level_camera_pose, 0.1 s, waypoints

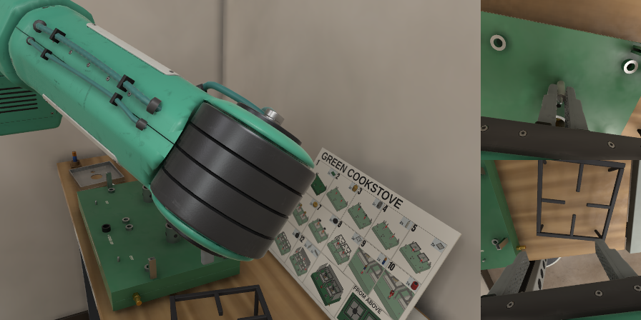R -66 465 658, 0 100 0, 48 0 -88, 90. L -110 622 951, 0 100 0, 44 0 -90, 11. Base. Camera 717, 1 42 91, 100 -3 0
R484616414500600500548500412090 L473656488500600500544500410011 B500500500

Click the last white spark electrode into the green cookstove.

R483616415500600500548500412090 L473655488500600500544500410024 B501500500
